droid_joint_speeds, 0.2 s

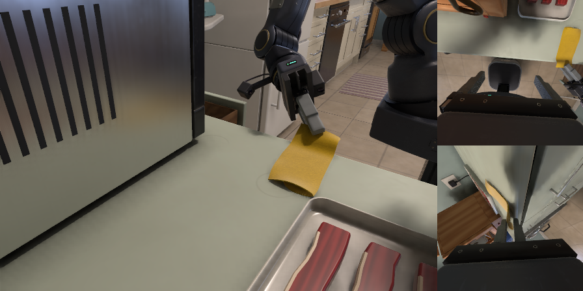R joints 47 25 4 120 72 54 -41, 434 -277 902, 63 67 -39, -53 0 -85, 14. L joints -42 38 -3 73 -14 82 43, 444 -45 1054, 0 0 -100, 0 -100 0, 110. Torso joints 471. Camera 902 -153 1130, -72 -48 -49, -57 82 2

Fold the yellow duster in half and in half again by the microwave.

[0.05, 0.09, -0.01, 0.02, 0.04, 0.02, -0.14, 0.88, 0.00, 0.00, 0.00, 0.00, 0.00, 0.00, 0.00, 0.00, 0.000]
